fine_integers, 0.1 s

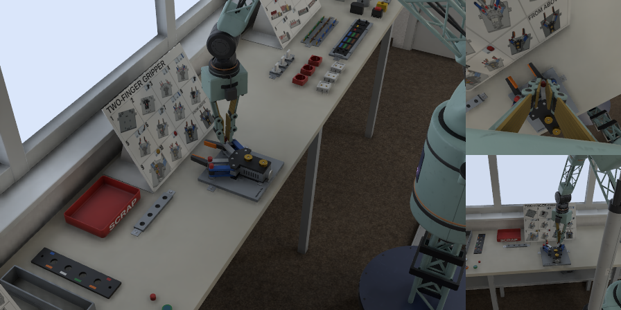R 719 202 889, 0 0 -100, -65 -76 0, 13. Base. Camera -1 1554 2105, 35 -68 -65, -89 -46 0
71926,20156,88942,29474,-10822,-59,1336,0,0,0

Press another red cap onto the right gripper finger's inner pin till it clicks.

71926,20156,88242,29477,-10823,-52,0,-2,-14,1
